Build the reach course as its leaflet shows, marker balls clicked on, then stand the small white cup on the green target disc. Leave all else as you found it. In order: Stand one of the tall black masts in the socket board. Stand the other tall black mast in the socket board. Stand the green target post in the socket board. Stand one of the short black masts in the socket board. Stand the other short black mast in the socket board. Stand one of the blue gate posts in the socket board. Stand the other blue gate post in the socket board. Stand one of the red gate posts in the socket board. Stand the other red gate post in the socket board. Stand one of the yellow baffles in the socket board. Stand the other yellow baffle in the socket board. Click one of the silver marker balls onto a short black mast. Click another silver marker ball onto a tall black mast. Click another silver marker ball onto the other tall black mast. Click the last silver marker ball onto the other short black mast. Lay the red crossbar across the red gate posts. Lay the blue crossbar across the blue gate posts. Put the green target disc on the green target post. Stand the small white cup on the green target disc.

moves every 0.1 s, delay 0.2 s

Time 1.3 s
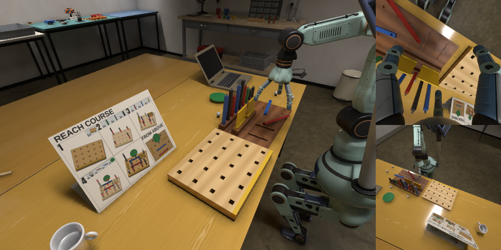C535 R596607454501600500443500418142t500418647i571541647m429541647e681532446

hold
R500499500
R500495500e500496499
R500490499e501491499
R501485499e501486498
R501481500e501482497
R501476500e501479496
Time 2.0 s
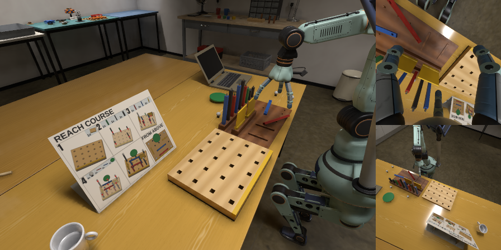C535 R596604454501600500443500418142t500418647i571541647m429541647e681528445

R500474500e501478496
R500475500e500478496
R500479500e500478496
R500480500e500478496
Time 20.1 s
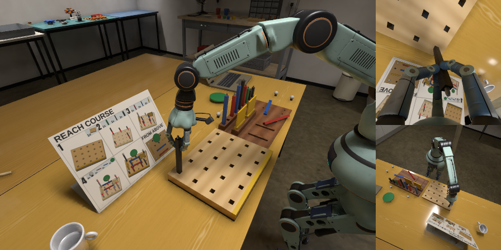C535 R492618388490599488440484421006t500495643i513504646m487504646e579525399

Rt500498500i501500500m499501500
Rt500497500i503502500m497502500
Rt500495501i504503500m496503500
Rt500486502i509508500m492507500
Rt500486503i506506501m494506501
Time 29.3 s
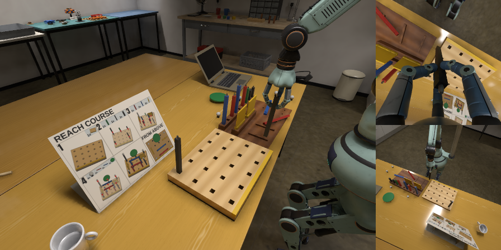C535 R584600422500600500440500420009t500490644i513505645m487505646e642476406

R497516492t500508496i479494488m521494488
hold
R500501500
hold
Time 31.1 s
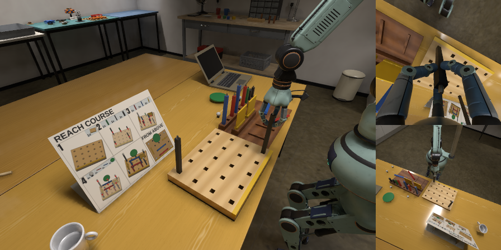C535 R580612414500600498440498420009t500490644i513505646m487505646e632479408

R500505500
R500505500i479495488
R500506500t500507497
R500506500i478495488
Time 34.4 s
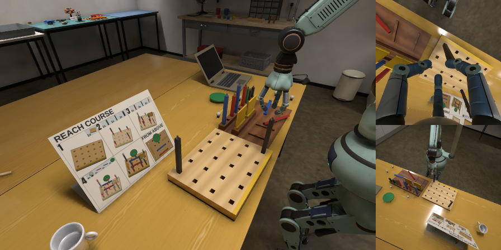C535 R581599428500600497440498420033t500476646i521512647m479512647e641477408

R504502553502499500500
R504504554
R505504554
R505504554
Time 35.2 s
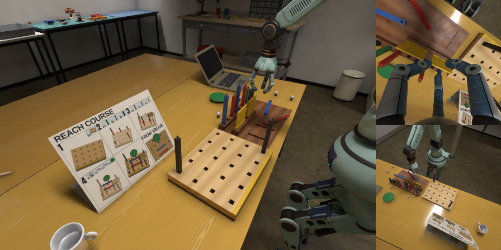C535 R585602475500600497441498419033t500476646i521512647m479512647e631485426

R504507553
R504509552
R504510553
R504512552502500500500
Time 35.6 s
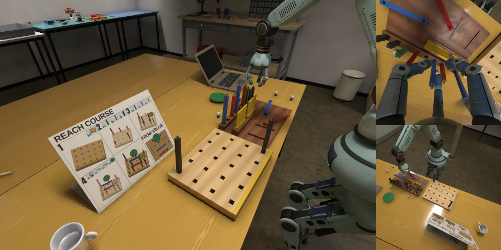C535 R586605498500600498441499419033t500476646i521512647m479512647e626493440

R504514551
R504519547
R503526542
R502527529
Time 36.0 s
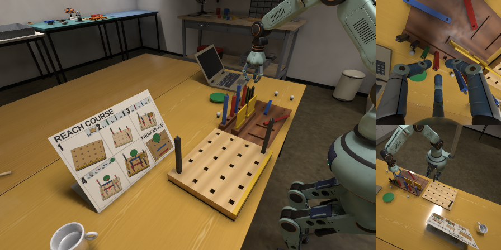C535 R587611520501600499441499419033t500476646i521512647m479512647e624506454

R501525513
R500517504
hold
hold
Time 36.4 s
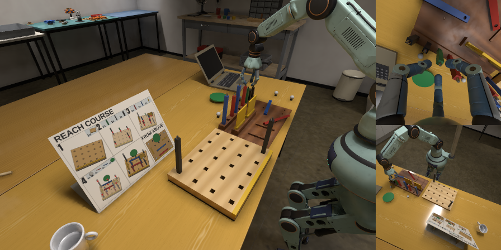C535 R588621528501600499441500419033t500476646i521512647m479512647e622514461

hold
hold
R500506500
R500513500
R499518500
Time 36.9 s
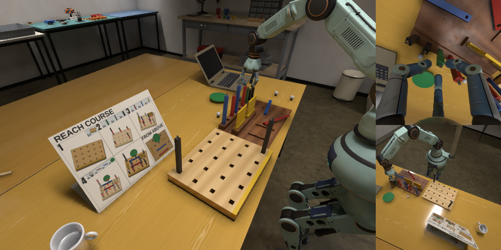C535 R588621528500600500441500419033t500476646i521512647m479512647e622515461

R499520500
R500517500500501500500
R500512500
R500506501500500500500
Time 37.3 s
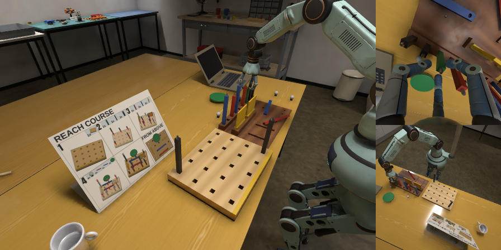C535 R588629528500600500441500419033t500476646i521512647m479512647e621518463

R500503500
hold
hold
Rt500505501i495497500m505497500
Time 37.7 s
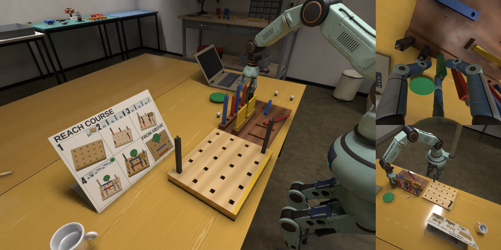C535 R588632528501600499441500420033t500476646i521512647m479512647e620520464

Rt500511501i489494500m511494500
Rt500512500i489494500
Rt500505498i494496497m506497497
Rt500507495i488493493m512494493
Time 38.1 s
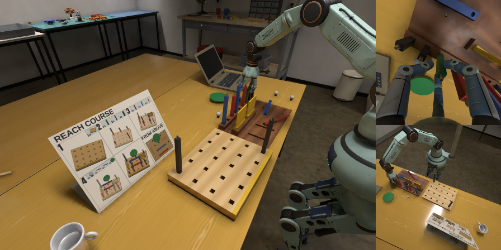C535 R588632528501600499441500420016t500485647i515508648m486508647e620520464

Rt500511493i482491488m518491488
Rt500511494i481491488m519491488
Ri480491489m519491489
R500498500i481492489m519492489
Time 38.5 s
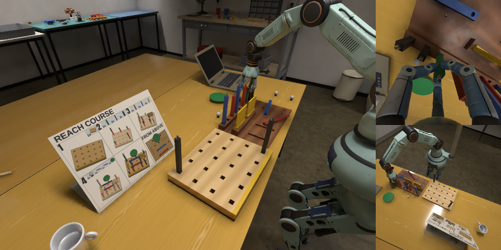C535 R588632528501600499441500420010t500489644i513505645m487505645e620520464

R500489500
R500478500
R500466500m520493489
R500455499
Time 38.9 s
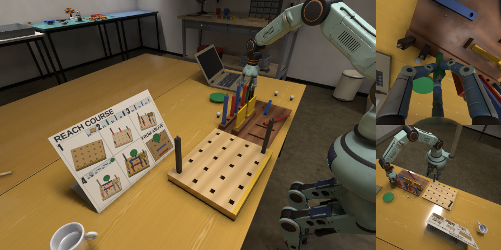C535 R588629528501600499441500420009t500490644i513505645m487505645e621519464

R500450496
R498449493
R496449489
R494452483
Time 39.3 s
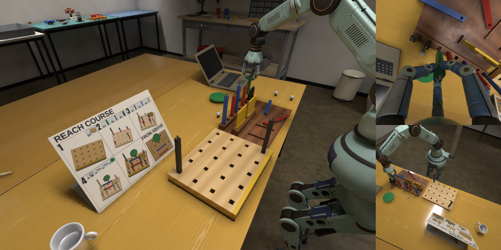C535 R588609527500600500441500420009t500490644i513505645m487505645e623510458

R491457475
R488464467i480493489
R485475460
R483487454
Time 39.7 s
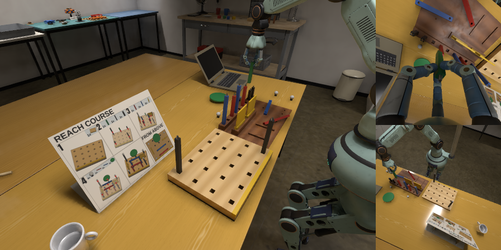C535 R584589518500600500441500420009t500490644i513505645m487505645e626499449

R483499452
R482506451
R481511453
R480513453
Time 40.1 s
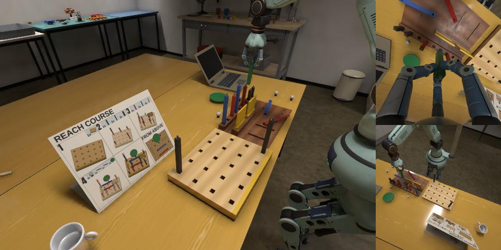C535 R577585498501600500441501420009t500490644i513505645m487505645e627490436

R478514454i480494488m520494488
R476514455498500501500
R475513457
R473513457
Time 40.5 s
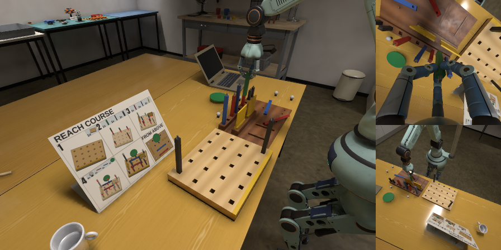C535 R567591475501600499441500420009t500490644i513505645m487505645e625487426

R471514459
R469514460
R467514461
R466513463
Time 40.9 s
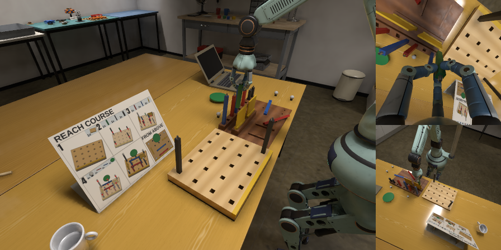C535 R555597456501600499441500420009t500490644i513505645m487505645e619488421

R464514464
R463514466
R462514466t500508496i479495488m521494488
R461515466
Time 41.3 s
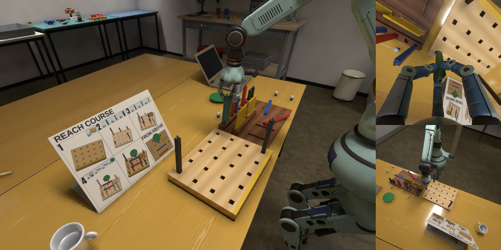C535 R541602442501600499441500420009t500490644i513505645m487505645e612492419

R462516467499500501500
R464518469
R466522471
R470526474
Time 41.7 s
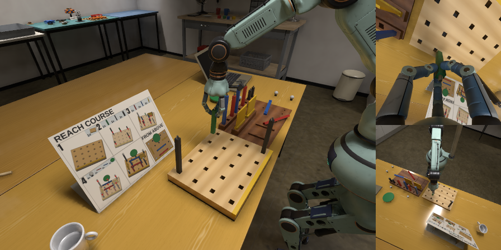C535 R525609427501600499441500420009t500490644i513505645m487505645e600501415

R481525484
R492521493
R498512499
hold
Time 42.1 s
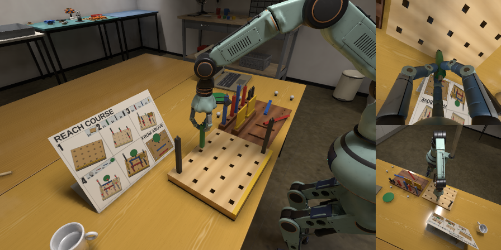C535 R514620417501600499441499419009t500490644i513505645m487505645e589512410

hold
hold
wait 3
R500501500
R499502501
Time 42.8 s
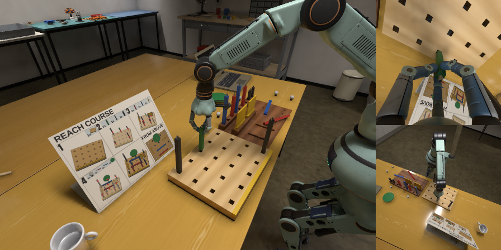C535 R514622417500600498441499419009t500490644i513505645m487505645e588514411

R498503501500501499500t500507496i478495487m522495488
R498503501
R499503501
R500504501t500506497i478495488
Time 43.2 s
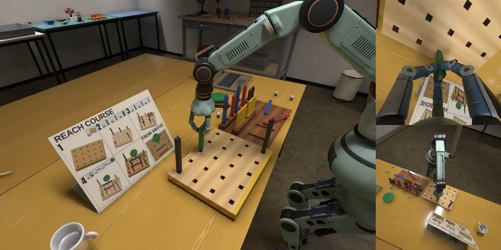C535 R513623417501600498440499420009t500490643i513505645m487506645e587515411

R500505500
R500506500
R500506500
R500505500
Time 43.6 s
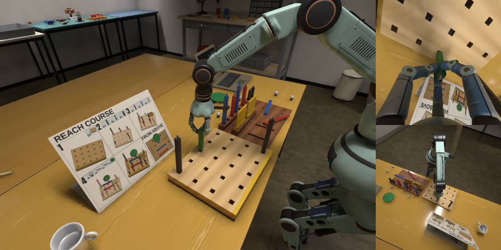C535 R513625418501600498440499420009t500490644i513506645m487506645e586516411

R500505500
R500505500
R501505500
R501506500
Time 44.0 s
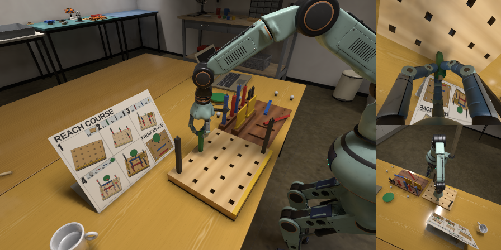C535 R513627418501600498440499420009t500490644i513506645m487506645e585517411

R500506500
R499505500
R500505500i478495487
R500505500
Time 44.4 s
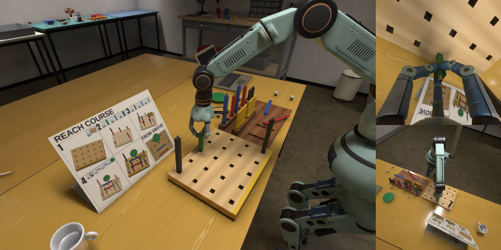C535 R513630418501600498440499420009t500490644i513506645m487506645e585519411

R500505500
R500505500
R500504500t500505497
R500503500
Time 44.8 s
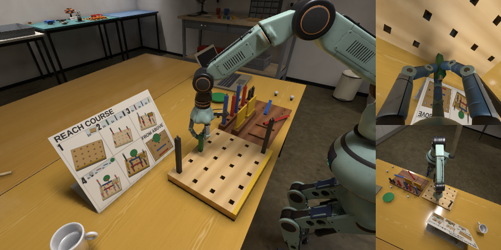C535 R513632418501600498440499420009t500490644i513506645m487506645e584520411

hold
R500500500t500505498
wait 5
Ri479494488m520493488
Rt500502499i489498495m511498495
Rt500499500i500501500m500501500
Rt500498500i502501500m498501500
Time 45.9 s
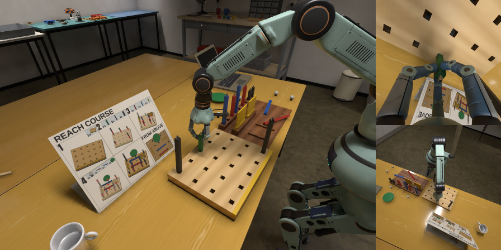C535 R513632418501600498440499420009t500490644i513505645m487506645e584520411

Rt500496500i503502500m497502500
Rt500490501i506505500m494505500
Rt500490502i507506501m493506501
Rt500492502i504504501m495504501
Rt500495502m498502501
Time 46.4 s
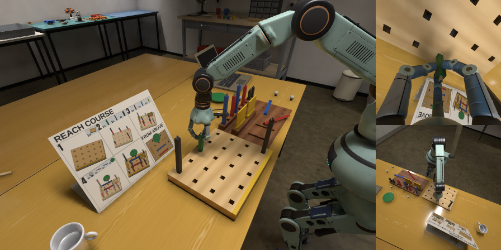C535 R513632418501600498440499420023t500483645i518509646m482509646e584520411

R501494500t500497501
R501483500
R501470502500502500500
R503459506500504500500
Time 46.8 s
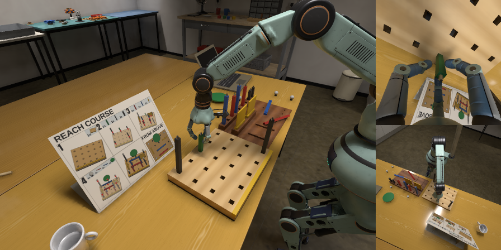C535 R513630418501600498440499420033t500476647i521512646m479512647e585518411

R510457515500511499500
R519462526500520499500
R525471535500527499500
R528478540500531499500
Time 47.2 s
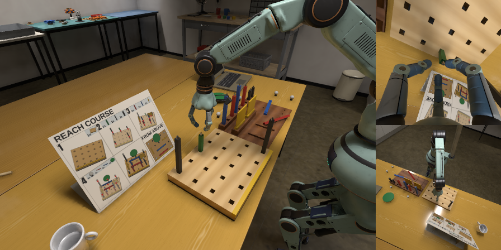C535 R516613422501600498430500428033t500476647i521512646m479512647e593508413

R529484542501532499500
R529487543501532499500
R530490544500533499500
R530492543500534499500
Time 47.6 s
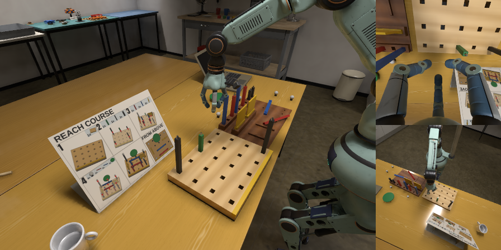C535 R529604440501600499405501468033t500476647i521512646m479512647e603500420

R530493543501533499500
R530495544501533499500
R530496544501534500500
R531497543501534500500
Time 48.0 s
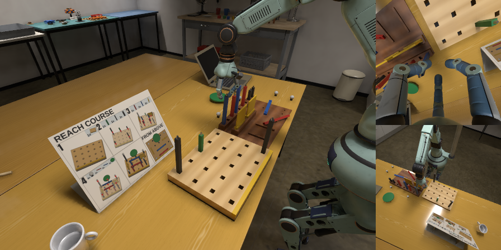C535 R540601457501600498401501513033t500476647i521512646m479512647e608497425

R530497543501533499500
R530497544501533499500
R530499544501533500500
R530501543501533500500
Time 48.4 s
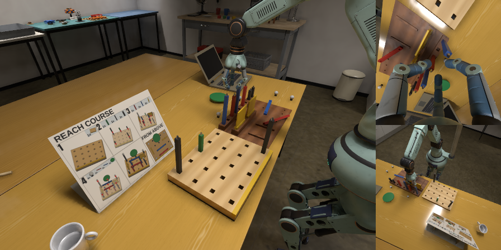C535 R555599479501600499425501566033t500476647i521512646m479512647e616496433

R531502543501533499500
R530503543500533499500
R530505543500533500500
R530508543501533500500
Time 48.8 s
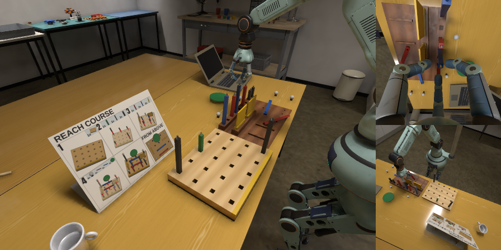C535 R566599496501600499460501592033t500476647i521512646m479512647e619497439

R530511543501533500500
R530515543501533500500
R528521540501530500500
R525527536501528500500
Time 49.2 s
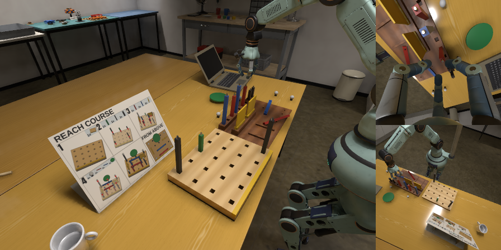C535 R581604518500600499518501598033t500476647i521512646m479512647e623505453

R521534530501523500500
R515541523501517500500
R509539513501510500500
R504532505501504500500
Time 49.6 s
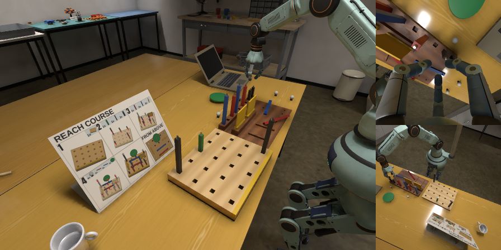C535 R591615532500600499551501586033t500476647i521512646m479512647e624513462

R500519501
R499508499
hold
hold
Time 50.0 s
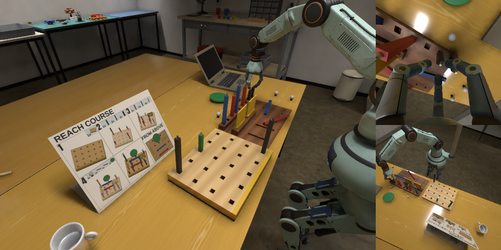C535 R593628535500600499559500581033t500476647i521512646m479512647e624521467

hold
R500510500
R501520499
R500524499
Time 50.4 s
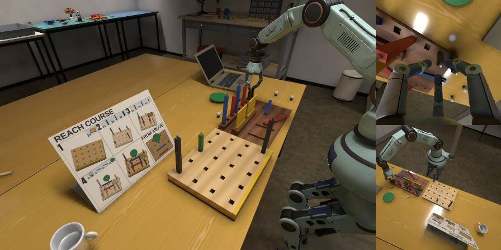C535 R593629535500600500559500581033t500476647i521512646m479512647e624521467

R500522500
R500513500
hold
hold
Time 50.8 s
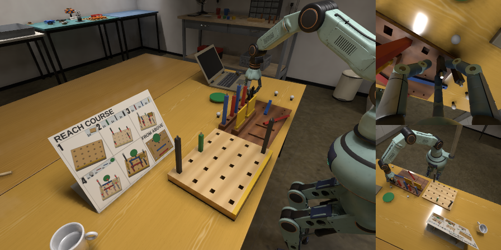C535 R593639535500600500559500581033t500476647i521512646m479512647e622526469

hold
Rt500506500i495497500m505497500
Rt500512500i490494500m511494500
Rt500512500i490494500
Rt500504498i494497497m506496497
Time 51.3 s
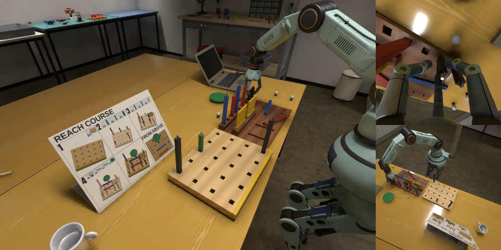C535 R593639535500600500559500581023t500481647i517510647m483510647e622526469

Rt500507496i489494494m512494493
Rt500510493i482491489m518491488
Rt500511494i481491489m519491489
Ri481492489m519491489
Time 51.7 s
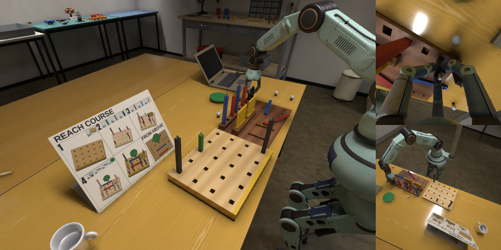C535 R593639535500600500559500581011t500489644i514505646m487506646e622526469

R500498500m519492489
R500489500
R500478500
R500463498m519493489
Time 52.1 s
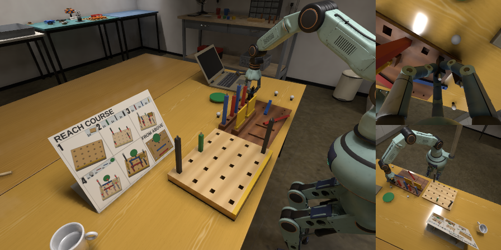C535 R593637535500600500559500581009t500490644i513505645m487505645e623525469

R499449495
R496442488499501499500
R492440479
R488445466
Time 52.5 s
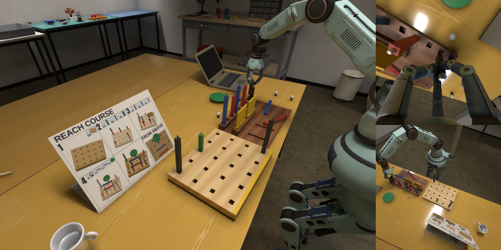C535 R592617532500600500559500580009t500490644i513505645m487505645e625514462

R486454456
R482465446
R480476440i480493488
R479485437
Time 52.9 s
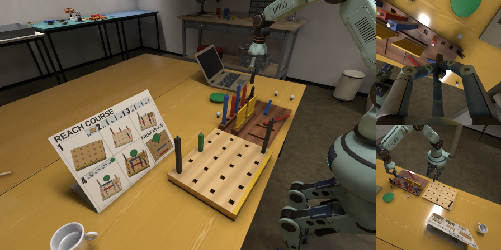C535 R586596514501600500560499580009t500490644i513505645m487505645e626497446

R479492436
R478499436
R478503435
R479506436
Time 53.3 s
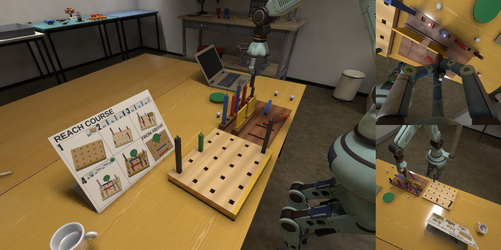C535 R579592489501600500560499580009t500490644i513505645m487505645e628489433

R478509436m520494489
R478512436
R478514435
R479516436
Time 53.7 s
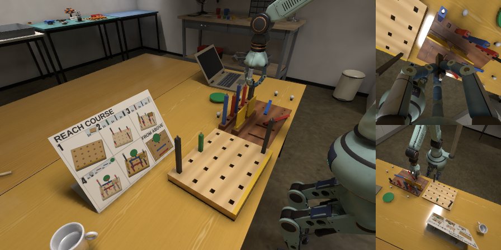C535 R569595458501600501560499580009t500490644i513505645m487505645e628483419

R479517437499500500500
R479518436
R479517437
R479517437
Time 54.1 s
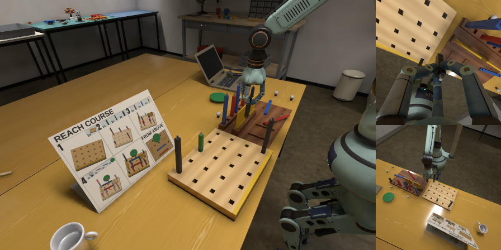C535 R561601433502600501560498580009t500490643i513505645m487505645e625483414

R479518436499500500500
R478518436
R478518437t500508496i480494488m520494489
R479518437
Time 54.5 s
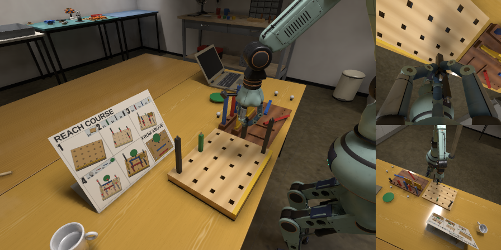C535 R552609406502600501559498580009t500490643i513505645m487505645e617486407

R479519436
R479519436
R479520437
R481520442499500500500
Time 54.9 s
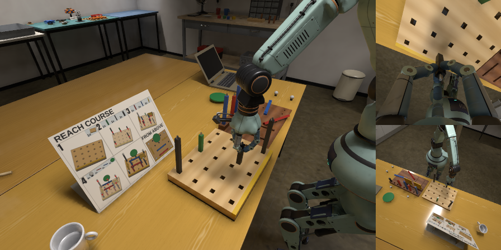C535 R544616378503600501559497580009t500491644i513505645m487505645e605493396

R483520449
R488520465
R494519482
R498511494
